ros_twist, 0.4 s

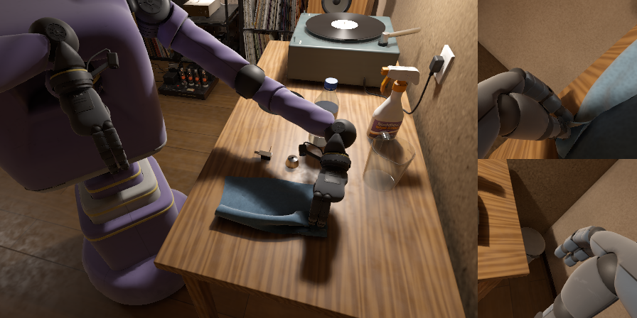R 409 59 220, 0 0 -100, 100 0 0, 83, tips 17 -11 104, 26 92 107, 7 92 107. L 642 397 30, 29 -31 -90, -62 66 -43, 0, tips 16 -36 107, 26 -45 108, 7 -45 108. Camera 883 89 566, -65 33 -69, 48 87 -4

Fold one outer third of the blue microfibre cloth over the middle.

right_twist: {linear: {x: 0.000, y: 0.000, z: 0.000}, angular: {x: 0.00, y: 0.00, z: 0.00}}
right_gripper: {position: 0.083}
right_thumb: {thumb_x: 0.000, thumb_y: 0.000, thumb_z: 0.000}
right_index: {index_x: 0.000, index_y: 0.000, index_z: 0.000}
right_middle: {middle_x: 0.000, middle_y: 0.000, middle_z: 0.000}
left_twist: {linear: {x: 0.002, y: -0.007, z: 0.011}, angular: {x: 0.04, y: 0.03, z: 0.00}}
left_gripper: {position: 0.000}
left_thumb: {thumb_x: 0.000, thumb_y: 0.000, thumb_z: 0.000}
left_index: {index_x: 0.000, index_y: 0.000, index_z: 0.000}
left_middle: {middle_x: 0.000, middle_y: 0.000, middle_z: 0.000}
